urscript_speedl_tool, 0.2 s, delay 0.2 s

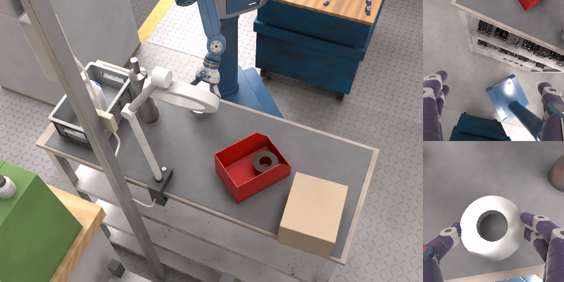R -114 1452 1118, -29 82 -50, -87 0 50, 81, tips 0 -52 145, 12 46 147, -12 45 147. L 418 1173 1308, -20 92 -33, -97 -16 15, 126, tips 0 75 145, 12 -74 147, -12 -74 147. Camera 2531, -4 84 54, 100 5 0

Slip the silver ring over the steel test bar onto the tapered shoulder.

speedl(in_tool([0.020, 0.001, -0.019, -0.03, -0.02, 0.03]), a=5) # right
rq_move(122) # right
set_thumb([0.000, 0.000, 0.000]) # right
set_index([0.000, 0.000, 0.000]) # right
set_middle([0.000, 0.000, 0.000]) # right
speedl(in_tool([0.000, 0.000, 0.000, 0.00, 0.00, 0.00]), a=5) # left
rq_move(0) # left
set_thumb([0.000, 0.000, 0.000]) # left
set_index([0.000, 0.000, 0.000]) # left
set_middle([0.000, 0.000, 0.000]) # left
